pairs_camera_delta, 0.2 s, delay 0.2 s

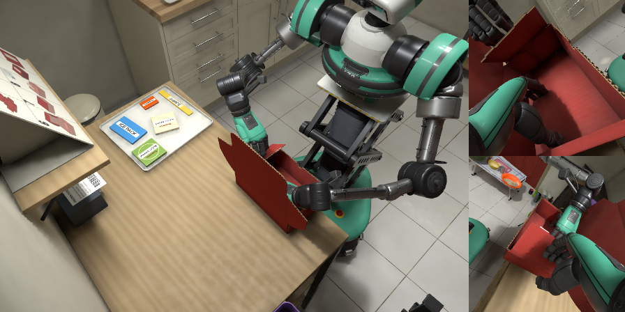R 62 -30 1071, -1 54 84, 61 67 -42, 37, tips 15 21 125, 21 72 125, 4 73 125, -13 73 121, -27 75 109. L 156 150 1069, 1 60 80, 68 58 -44, 84, tips 15 3 124, 21 -95 126, 4 -96 125, -12 -96 121, -28 -97 106. Base. Camera 1785, -3 -60 -80

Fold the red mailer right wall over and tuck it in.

R: position x=+11 y=+25 z=+14 rotation rx=+2.5 ry=-2.2 rz=+0.3 grip=+2 thumb thumb_x=+0 thumb_y=+0 thumb_z=+0 index index_x=+0 index_y=+1 index_z=+0 middle middle_x=+1 middle_y=+3 middle_z=+1 ring ring_x=+0 ring_y=+0 ring_z=+0 little little_x=+0 little_y=+0 little_z=+0 | L: position x=+2 y=+8 z=+8 rotation rx=+0.3 ry=+0.4 rz=-0.3 grip=-2 thumb thumb_x=+0 thumb_y=-1 thumb_z=+0 index index_x=+0 index_y=+1 index_z=+0 middle middle_x=+0 middle_y=+1 middle_z=+1 ring ring_x=+0 ring_y=+0 ring_z=+0 little little_x=+0 little_y=+0 little_z=+0 | base forward=+0 left=+0 turn_left=+0.0
